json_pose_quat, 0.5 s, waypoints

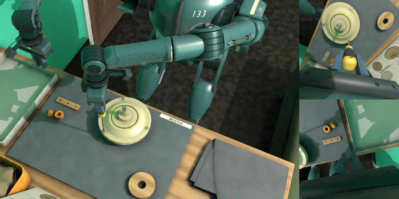R 403 -403 185, 0 0 -100, -2 -100 0, 15. L 489 -107 244, 0 1 -100, 93 37 1, 31. Base. Camera 938 228 1104, -51 -20 -83, -42 91 4
{"right": {"position": [0.403, -0.403, 0.185], "rotation": [0.002, -1.000, 0.009, -0.001], "gripper": 0.015}, "left": {"position": [0.489, -0.107, 0.244], "rotation": [0.001, -0.561, -0.828, -0.004], "gripper": 0.031}, "base": [0.000, 0.000, 0.000]}

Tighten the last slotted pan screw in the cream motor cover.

{"left": {"position": [0.489, -0.107, 0.241], "gripper": 0.000}}
